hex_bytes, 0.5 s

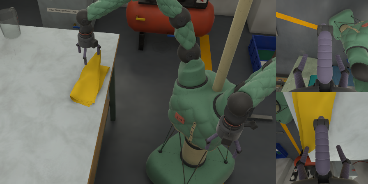R -220 1100 1254, 0 100 0, -91 0 -41, 102. L 349 981 641, 0 100 0, -64 0 77, 102. Camera 2027, 3 73 68, 100 -4 0

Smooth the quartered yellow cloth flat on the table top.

89363F9F88DE7FE8007AA7FF7FF8008008007FF000
